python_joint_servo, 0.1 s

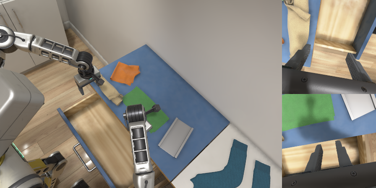R joints 76 41 -61 99 -111 103 55, 511 -202 973, 26 -2 -97, -9 -100 0, 30. L joints 115 25 -122 88 -65 72 -45, 489 124 943, 0 0 -100, -99 12 0, 80. Torso joints 368. Base. Camera 206 -361 1789, 45 28 -85, 67 -73 11
right.servo_j([1.324, 0.711, -1.061, 1.725, -1.945, 1.793, 0.959])
right.gripper.move(0.030)
left.servo_j([2.014, 0.434, -2.125, 1.531, -1.137, 1.256, -0.779])
left.gripper.move(0.080)
torso.move(0.368)
base.move(0.000, 0.000, 0.000)

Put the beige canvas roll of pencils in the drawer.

right.servo_j([1.324, 0.712, -1.061, 1.726, -1.945, 1.794, 0.960])
left.servo_j([2.015, 0.435, -2.125, 1.532, -1.138, 1.256, -0.778])
base.move(0.009, 0.000, 0.000)
